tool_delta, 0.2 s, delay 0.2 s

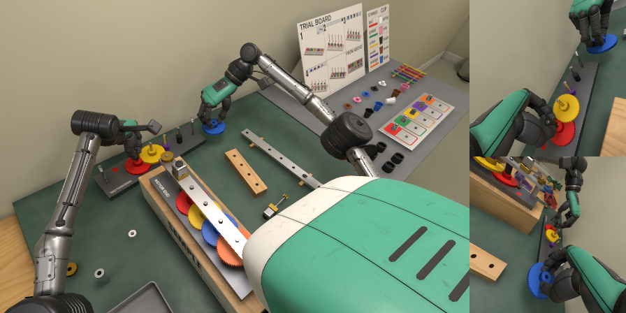R -18 538 609, -4 100 -2, -87 -5 -48, 16, tips 14 33 124, 24 64 126, 6 65 125, -10 43 56, -22 42 51. L -227 544 476, 1 100 1, 11 1 -99, 8, tips 14 -33 124, 24 -55 126, 6 -57 125, -10 -43 56, -22 -41 51. Base. Camera 621, 6 75 66, 100 -8 0

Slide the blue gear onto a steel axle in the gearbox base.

R500500500500500500485t501508498i499496499m500497499r500500500l500500500 L500500511500500500492t501489497i499507497m500506497r500500500l500500500 B500500500
